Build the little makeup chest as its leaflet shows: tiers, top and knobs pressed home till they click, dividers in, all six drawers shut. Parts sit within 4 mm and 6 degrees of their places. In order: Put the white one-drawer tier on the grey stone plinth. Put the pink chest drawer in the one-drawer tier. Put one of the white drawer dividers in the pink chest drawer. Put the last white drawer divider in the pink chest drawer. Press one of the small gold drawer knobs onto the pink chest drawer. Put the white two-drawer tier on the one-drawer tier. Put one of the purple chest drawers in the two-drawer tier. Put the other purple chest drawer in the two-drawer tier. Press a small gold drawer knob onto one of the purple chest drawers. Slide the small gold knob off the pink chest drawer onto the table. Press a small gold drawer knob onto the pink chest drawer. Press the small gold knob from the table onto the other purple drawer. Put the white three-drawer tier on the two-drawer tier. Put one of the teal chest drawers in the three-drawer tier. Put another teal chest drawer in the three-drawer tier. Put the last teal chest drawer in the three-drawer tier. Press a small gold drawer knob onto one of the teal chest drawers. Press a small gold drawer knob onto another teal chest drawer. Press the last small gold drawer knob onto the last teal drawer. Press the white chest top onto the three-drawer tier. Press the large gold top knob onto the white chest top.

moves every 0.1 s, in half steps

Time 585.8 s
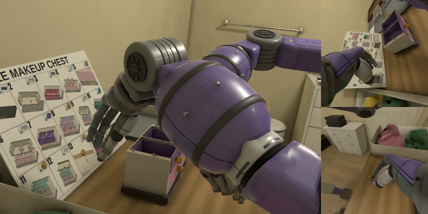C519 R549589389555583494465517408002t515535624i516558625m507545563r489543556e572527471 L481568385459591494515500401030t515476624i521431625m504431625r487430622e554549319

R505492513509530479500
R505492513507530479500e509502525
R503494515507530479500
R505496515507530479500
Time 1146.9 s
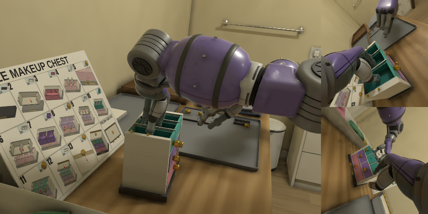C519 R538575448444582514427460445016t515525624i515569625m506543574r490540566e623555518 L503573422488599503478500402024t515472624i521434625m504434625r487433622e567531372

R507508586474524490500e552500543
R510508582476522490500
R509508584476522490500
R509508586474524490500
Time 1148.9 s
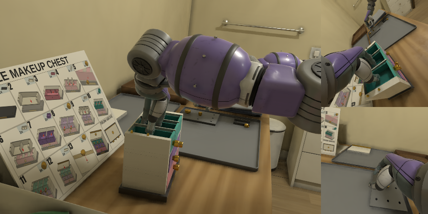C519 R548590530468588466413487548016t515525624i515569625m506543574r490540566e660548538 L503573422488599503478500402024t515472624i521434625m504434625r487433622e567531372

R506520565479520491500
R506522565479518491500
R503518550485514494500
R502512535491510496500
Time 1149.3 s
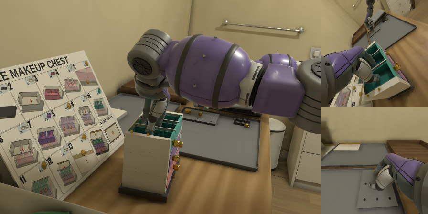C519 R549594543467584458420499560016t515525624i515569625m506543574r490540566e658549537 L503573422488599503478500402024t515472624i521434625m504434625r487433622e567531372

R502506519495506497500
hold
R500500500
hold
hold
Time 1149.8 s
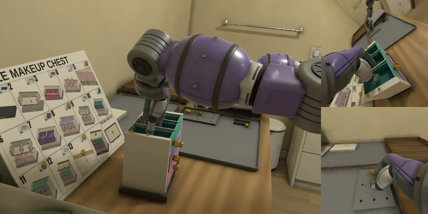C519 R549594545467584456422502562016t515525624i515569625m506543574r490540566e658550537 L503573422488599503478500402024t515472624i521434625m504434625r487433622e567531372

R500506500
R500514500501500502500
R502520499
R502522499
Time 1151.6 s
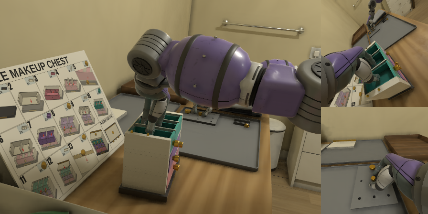C519 R549601545466584457422500563016t515525624i515569625m506543574r490540566e658552537 L503573422488599503478500402024t515472624i521434625m504434625r487433622e567531372

hold
R500498500
hold
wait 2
R501500502
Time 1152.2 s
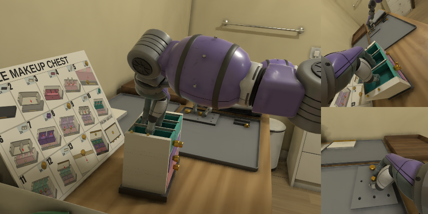C519 R549601545466584457422500563016t515525624i515569625m506543574r490540566e658552537 L503573422488599503478500402024t515472624i521434625m504434625r487433622e567531372

hold
hold
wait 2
Rt500505500i500495500
hold
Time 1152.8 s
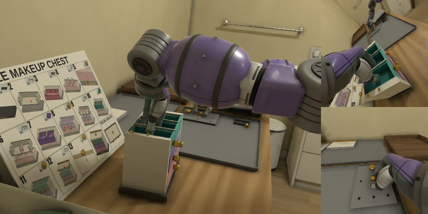C519 R549601545466584457422500563012t515528624i515567626m506543574r490540566e658552537 L503573422488599503478500402024t515472624i521434625m504434625r487433622e567531372

Ri500495500
Rt499504500i500495500
Ri500495500
Rt500504500i501494500
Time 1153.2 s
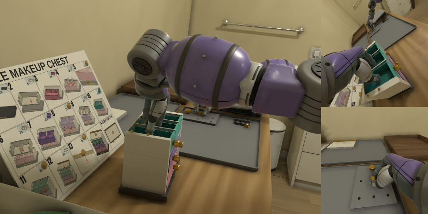C519 R549601545466584457422500563005t515532624i515561626m506543574r490540566e658552537 L503573422488599503478500402024t515472624i521434625m504434625r487433622e567531372

Rt500504500i500494500
Rt500501500i500498500
Rt501505499i501495498m500500499r500500499
Rt501509497i502491496m500500497r500500497
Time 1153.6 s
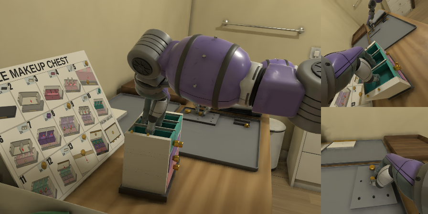C519 R549601545466584457422500563003t515533625i516558626m506544574r490540566e658552537 L503573422488599503478500402024t515472624i521434625m504434625r487433622e567531372

Rt501510496i502490496
Rt501511497i501490497m500500497r500500497
Rm500500497r500500497
Rm500500497
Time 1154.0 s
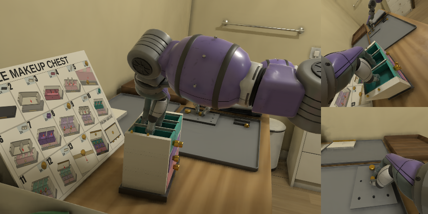C519 R549601545466584457422500563002t515534624i516558626m506544569r490540561e658552537 L503573422488599503478500402024t515472624i521434625m504434625r487433622e567531372

Rm500500497r500500497
hold
Rm500500497r500501497
hold
Rm500500497r500501498
hold
Rm500501498r500501499
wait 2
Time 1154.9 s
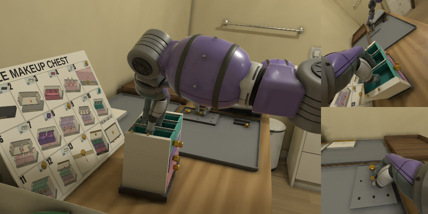C519 R549601545466584457422500563003t515534624i516558626m507545563r490543556e658552537 L503573422488599503478500402024t515472624i521434625m504434625r487433622e567531372

Rm500500499r500501499
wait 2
R500498500t501511496i502488496
R500496500t501512496
R500494500
R500492500
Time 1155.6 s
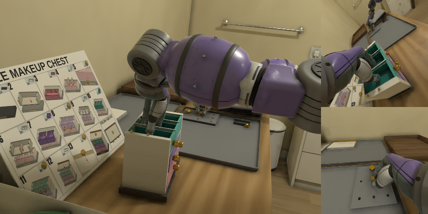C519 R549600545466584457422500563002t515534624i516558626m507545563r490543556e658552537 L503573422488599503478500402024t515472624i521434625m504434625r487433622e567531372

R500490498
R500486498
R500482500e501486504
R500476502
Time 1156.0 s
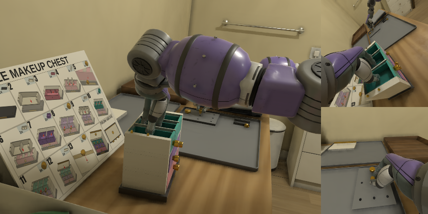C519 R549597545466584457422500563002t515534624i516558626m507545563r490543556e659550537 L503573422488599503478500402024t515472624i521434625m504434625r487433622e567531372

R500470502
R500470502
R500476502
R500482500
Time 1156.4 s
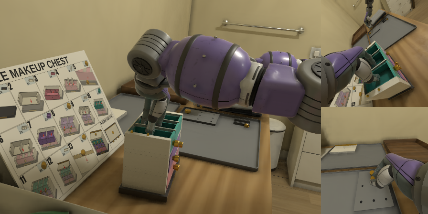C519 R549591545466584457422500563002t515534624i516558626m507545563r490543556e659548538 L503573422488599503478500402024t515472624i521434625m504434625r487433622e567531372

hold
hold
hold
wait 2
R497492485508494502500
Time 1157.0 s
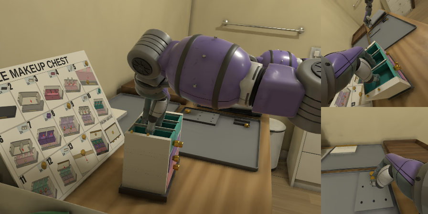C519 R549590545466584457422500563002t515534624i516558626m507545563r490543556e659547538 L503573422488599503478500402024t515472624i521434625m504434625r487433622e567531372

R493482468513488505500
R487474452519482506500
R483470439524478510500
R485468433526476510500
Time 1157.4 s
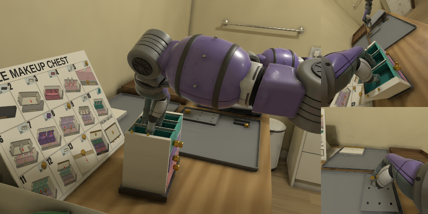C519 R547585536467588465415489552002t515534624i516558626m507545563r490543556e659547538 L503573422488599503478500402024t515472624i521434625m504434625r487433622e567531372

R489468432526476510500
R489468434524476510500
R487470431524476510500
R485472433525476508500e482494496
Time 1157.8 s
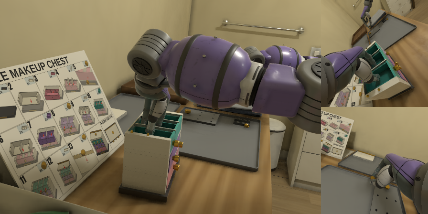C519 R544579522465591476409474533002t515534624i516558626m507545563r490543556e657547538 L503573422488599503478500402024t515472624i521434625m504434625r487433622e567531372

R484474435526476510500
R487478433526476510500
R491482432526476510500
R492484437524476510500
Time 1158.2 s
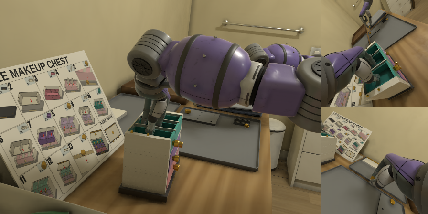C519 R541574508462592488408463510002t515534624i516558626m507545563r490543556e652547537 L503574422488599502478500402024t515472624i521434625m504434625r487433622e567531373

R494488435525476508500
R497494434527476508500
R498496436526476510500
R500498436524476510500
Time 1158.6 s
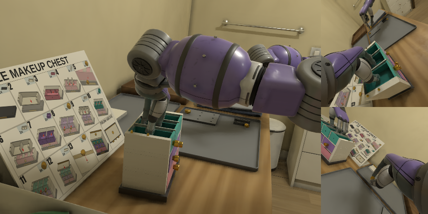C519 R540572495457590499411458486002t515534624i516558626m507545563r490543556e648548535 L503574422488599502478500402024t515472624i521434625m504434625r487433622e567531373

R503500435526474510500e477500493
R503502435526476510500
R502502437524476510500
R500502436524476510500
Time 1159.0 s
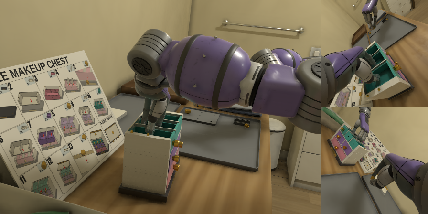C519 R540572481450586508419456462002t515534624i516558626m507545563r490543556e642549533 L503573422488599503478500402024t515472624i521434625m504434625r487433622e567531372

R500502436527476508500
R503500435527476508500
R503498435526476510500
R502500439524476510500
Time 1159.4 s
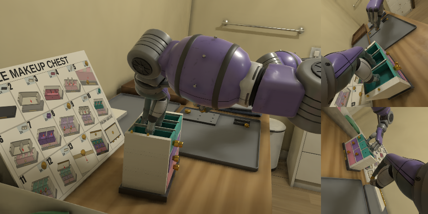C519 R540572468442580515430461440002t515534624i516558626m507545563r490543556e636550529 L503573422488599502478500402024t515472624i521434625m504434625r487433622e567531372

R500500438524476510500e466492480
R496502437526476510500
R493502435526476510500
R488504436525476508500
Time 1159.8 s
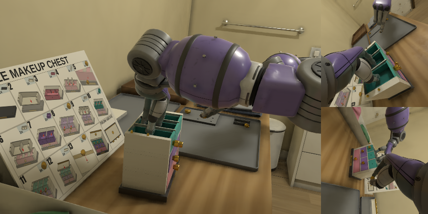C519 R538572454434572519445470422002t515534624i516558626m507545563r490543556e628549524 L503574422488599503478500402024t515472624i521434625m504434625r487433622e567531372

R485504433527476508500
R480506434526476510500
R476506433526476510500
R473506432524476510500e451476454
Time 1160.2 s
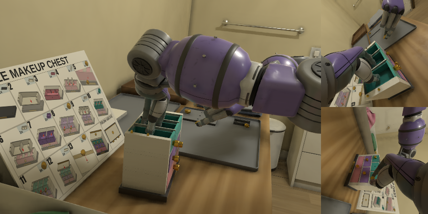C519 R534572440425563520462484409002t515534624i516558626m507545563r490543556e618547516 L503573422488599502478500402024t515472624i521434625m504434625r487433622e567531372

R470506434524476510500
R470504442521480509500
R474504453517484506500
R475504466512490503500
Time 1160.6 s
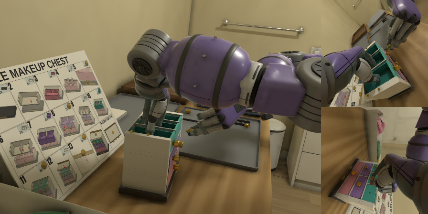C519 R527573427419556518477498403002t515534624i516558626m507545563r490543556e609542506 L503574422488599502479500402024t515472624i521434625m504434625r487433622e567531373

R478502481504496501500
R484504488
R489502493
hold
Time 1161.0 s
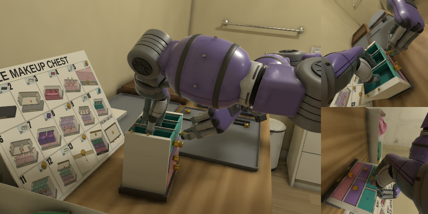C519 R523574424418555518479499402002t515534624i516558626m507545563r490543556e606542502 L503573422488599502478500402024t515472624i521434625m504434625r487433622e567531373

R498500500
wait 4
R500500502
R498500501
hold
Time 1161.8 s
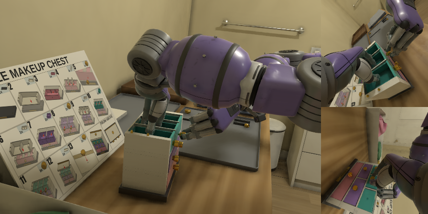C519 R523574424418555518478499402002t515534624i516558626m507545563r490543556e606542502 L503573422488599503478500402024t515472624i521434625m504434625r487433622e567531373

R498500500
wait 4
R500500502
R498500501
R498500501
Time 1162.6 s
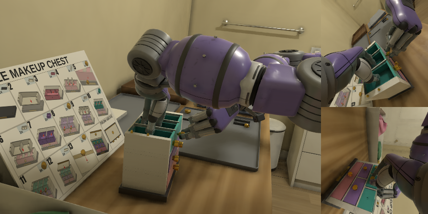C519 R522574424418555518478499402002t515534624i516558626m507545563r490543556e606542502 L503573422488599503478500402024t515472624i521434625m504434625r487433622e567531373

R498500501
R498500501
R496500501
hold
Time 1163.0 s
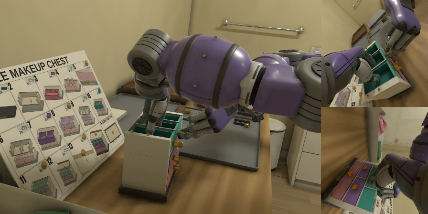C519 R522574425418555518478499402002t515534624i516558626m507545563r490543556e606542502 L503573422488599503478500402024t515472624i521434625m504434625r487433622e567531373

R496502501
hold
hold
hold
hold
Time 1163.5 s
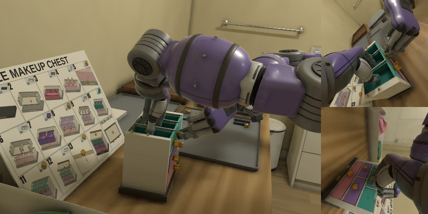C519 R521574425418555518478499402002t515534624i516558626m507545563r490543556e606542502 L503573422488599503478500402024t515472624i521434625m504434625r487433622e567531373

hold
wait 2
R498500501
hold
hold
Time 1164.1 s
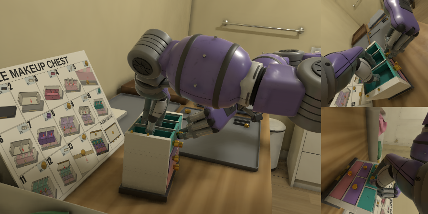C519 R521574425418555517479499402002t515534624i516558626m507545563r490543556e606541502 L503573422488599503478500402024t515472624i521434625m504434625r487433622e567531373

R496500501
hold
hold
hold
Lt500497500i500505500m500504500r500505500
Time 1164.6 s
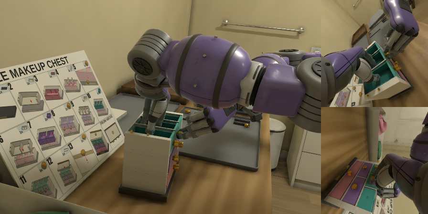C519 R521574425418555517479499402002t515534624i516558626m507545563r490543556e606541501 L503573422488599503478500402023t515472624i521434625m504434625r487433622e567531373

hold
Lt500497501i500505500m500504501r500505500
Lt500497501i500505500m500504501r500505500
Lt500497500i500505500m500505500r500505500
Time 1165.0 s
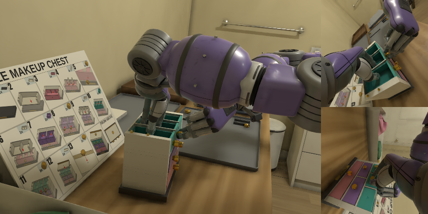C519 R521574425418555517479499402002t515534624i516558626m507545563r490543556e606541501 L503573422488599503478500402013t515468625i521441626m504440626r487440622e567531373

Lt500495500i500506500m500506500r500505500
Lt500494500m500506500r500505500
Li500500499m500501500r500501500
Lt500497499i500503499m501502499r500502499
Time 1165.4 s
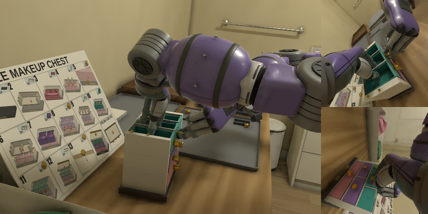C519 R521574425418555517479499402002t515534624i516558626m507545563r490543556e606541501 L503573422488599503478500402007t515465625i521443626m504443626r487444622e567531373

R498500501502500500500 Lt501492497i500507498m501503498r500503499
Lt501487495i499511497m501506497
Lt502484494i499512496m500507497r501504499
Li499511496m500506497
R500502502 Lt502484494i500512496m500507497r501504498
hold
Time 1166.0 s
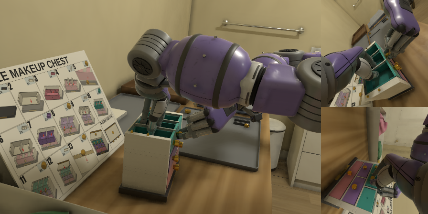C519 R521574425418555518479500402002t515534624i516558626m507545563r490543556e606541501 L503573422488599503478500402004t515463624i521445626m504444625r488444622e567531373

hold
Lm500506498r500503499
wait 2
R498500501 L500502498
L500504498
R497500503 L500506498
R495500503
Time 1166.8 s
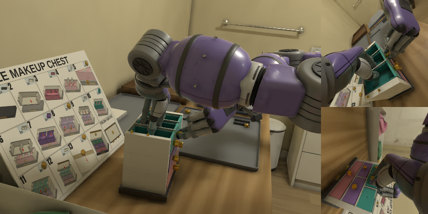C519 R521574425418555518479500402002t515534624i516558626m507545563r490543556e606541501 L503573423488599503478500402004t515464624i522445626m504445626r487445622e567531372

L500508498
R495500505 Lt502483494
Lr501503499
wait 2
R493500504 L500510498
L502512499
R490500506 L503512497
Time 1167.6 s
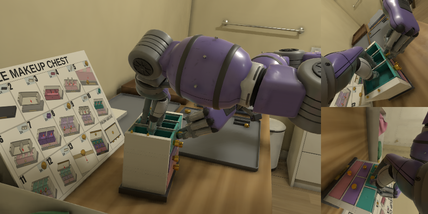C519 R521574425418555517479500402002t515534624i516558626m507545563r490543556e605541501 L503574423487599503478500402004t515464624i522446626m504445626r488445622e567532372

L503514497
R490500506 L503514497
hold
Lt503483494
hold
Rt500513496i502485494 Lt504480493i498512495m501506497
R490500506t501520493i504478491 L503514497t504478491i498513494r500504498
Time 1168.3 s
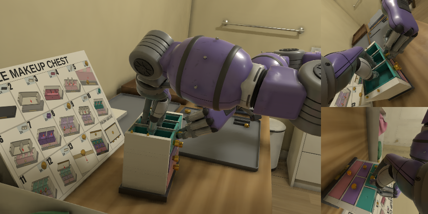C519 R521574425418555517479500402002t516535624i516558626m507545563r490543556e605541501 L503574423487599503479500402004t514464624i522446626m504445626r488445622e567532371

R488500507t501521492i504477490 L505516497t504477491i498514494
R486500507 Lt505477491
Ri504477490 Li500513494
L502516499m500507497
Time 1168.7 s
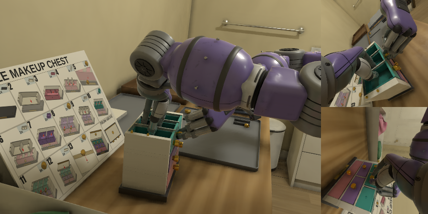C519 R520573425418555517479500402001t517535624i518558626m507545563r490543556e605540501 L503574422487599503479500402004t513464624i521446625m504445626r487445621e567532370

hold
R488502507 Lt506478491
Lr501503499
hold
R486502507 L505516497t507478491
R484502507
R484502509 L507516497
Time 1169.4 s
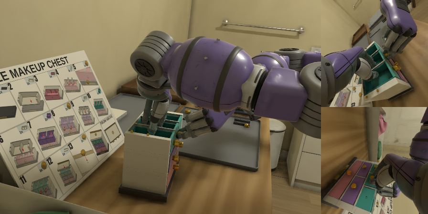C519 R520574425418555517479500402001t517535624i517558626m507545563r490543556e605540501 L503574422487599503479500402004t513464624i522446625m503445626r488445622e567533370

R481500510
L505516497
L505516497t504478492
hold
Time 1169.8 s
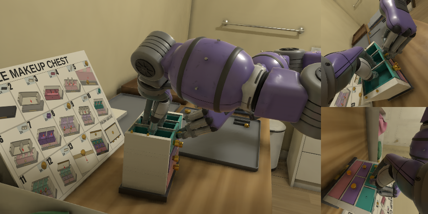C519 R520574425419556517479500402001t517535624i517558626m507545563r490543556e605540501 L504574422487599503479500402004t512464624i522446625m503445626r488445622e567533369

hold
R484502509 Lt506478492
R486502507 Lt507478491
R488502507 L500514498
R490502508 L500512498
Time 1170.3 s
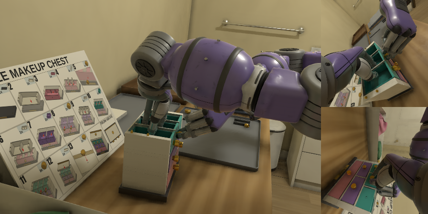C519 R520574425418555517479500402001t517535624i517558626m507545563r490543556e605540501 L504574422487599503479500402003t512464624i522446625m503445626r488445622e567533369

R490502506 L500512498
R493502504 L500512498
hold
Rt501521492
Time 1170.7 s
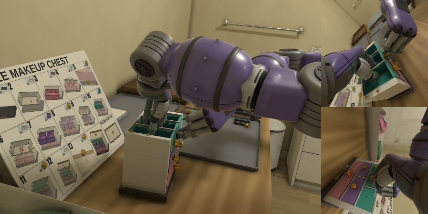C519 R520574425418555517479500402001t516535624i517558626m507545563r490543556e605541501 L503574422487599503479500402004t513463624i522445625m503445626r488445622e567532370

L500510498
hold
Rt501520493i503478491 Lt506479492i498513495r500503499
R493500504t502518494i503480492 L499510498t506481494i498512496m501506497
R495502503t501517494i502481492 L498508500t506482494i499511496
R498504501t500516495i500482493 L496506499t505483495
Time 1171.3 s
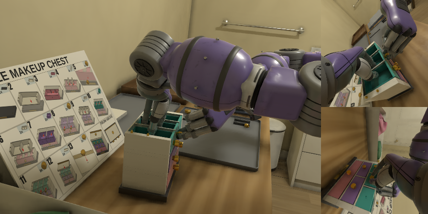C519 R520573425418555518479500402001t517535624i519558626m507545563r490543556e605541501 L503574422488599503478500402004t513464624i521445626m504445626r487445622e567532371

R500504502t500515495i500483493 Lt505484495r500502499
Li499510496m500505498
Rt502514495i503484494 Lt504484495
Lt504485495
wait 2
R500502502 L497506497
R500502500 Li499510496
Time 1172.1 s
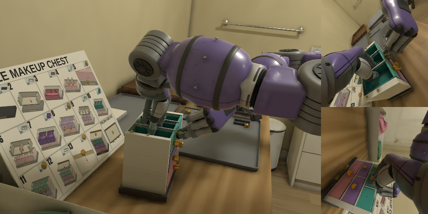C519 R521574425418555518479500402002t516535624i516558626m507545563r490543556e606541501 L503574422488599503478500402004t513464624i522445626m504445626r487444622e567532372

R500502500 Lt504486495
hold
Lt503486495
hold
hold
R500502500
R502502499
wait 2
L497504497
R502500499
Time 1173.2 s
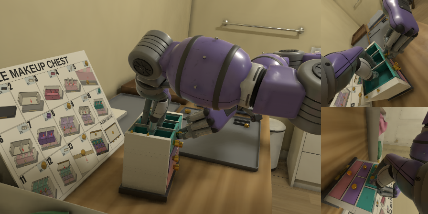C519 R521574425418555518479500402002t515535624i516558626m507545563r490543556e606541501 L503574422488599503478500402004t514464624i522445626m504445626r487444622e567532372

hold
Rt503513496i502485495
hold
hold
R504502499 Lt502486495
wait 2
R500502498 L496502499
R498500500 L496498499
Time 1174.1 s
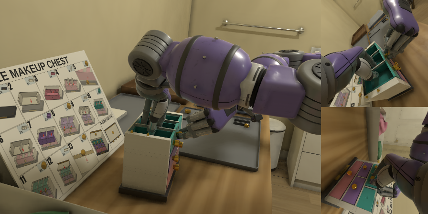C519 R521574425418555518478500402002t515535624i516559626m507545563r490543556e606542501 L503574422488599503478500402004t514464624i522445626m504445626r487444622e567532372

R498500500
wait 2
Rt502507498i501492497 Lt501493498i499505498m500503499r500501500
Rt499500500i500499500 L496496499t501500500i500501500m500501500r500501500
Rt500499500i500501500 Lt500501500i500499500m500499500r500499500
